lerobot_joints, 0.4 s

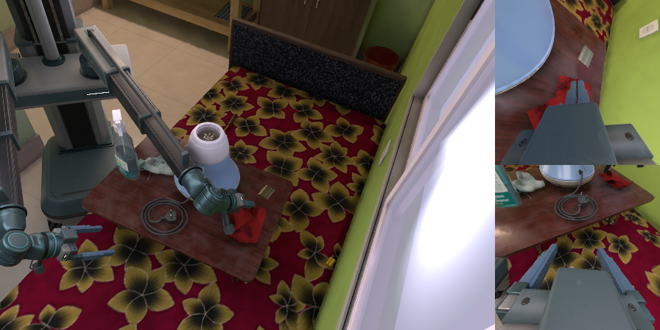R joints -8 217 236 51 -98 -96, 842 124 269, -24 75 -62, 96 30 -1, 80. L joints 17 232 234 -46 -93 151, 817 585 251, -26 67 -69, 29 74 61, 2. Torso joints 469. Camera 1436 264 1245, -60 28 -75, 31 94 10
{"right_j1.pos": -7.7, "right_j2.pos": 217.4, "right_j3.pos": 236.5, "right_j4.pos": 51.5, "right_j5.pos": -97.7, "right_j6.pos": -95.6, "right_grip.pos": 100, "left_j1.pos": 17.1, "left_j2.pos": 231.6, "left_j3.pos": 233.8, "left_j4.pos": -46.0, "left_j5.pos": -92.8, "left_j6.pos": 150.6, "left_grip.pos": 2, "t1.pos": 468.8}

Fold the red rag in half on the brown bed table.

{"right_j1.pos": -7.7, "right_j2.pos": 217.3, "right_j3.pos": 236.4, "right_j4.pos": 51.4, "right_j5.pos": -97.6, "right_j6.pos": -95.6, "right_grip.pos": 100, "left_j1.pos": 17.4, "left_j2.pos": 233.1, "left_j3.pos": 235.2, "left_j4.pos": -49.9, "left_j5.pos": -89.8, "left_j6.pos": 142.6, "left_grip.pos": 0, "t1.pos": 468.8}
